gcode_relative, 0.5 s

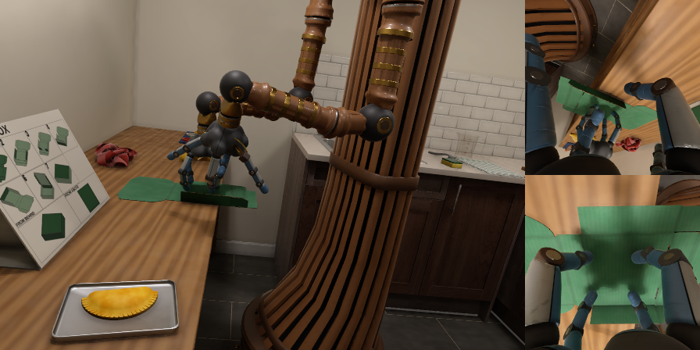R 503 -89 874, 0 0 -100, -49 87 0, 99, tips 0 -60 179, 59 0 179, 0 59 179, -59 0 179. L 501 145 974, 2 -33 -94, 48 83 -28, 60, tips 0 43 179, 143 0 160, 0 -37 179, -146 0 158. Camera 733 1163 1297, -33 -90 -28, -94 30 13

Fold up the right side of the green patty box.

T1 G91 G1 X-0.4 Y-2.4 Z14.3 A0.2 B0.1 C-1.0 S99.7
T2 G91 G1 X2.9 Y-1.9 Z-0.9 A0.8 B-0.6 C-2.3 S36.5
T2 M100 (thumb) 0.0 -8.9 -3.4
T2 M100 (index) -2.5 0.0 1.6
T2 M100 (middle) 0.0 13.0 -5.9
T2 M100 (ring) 3.8 0.1 3.0
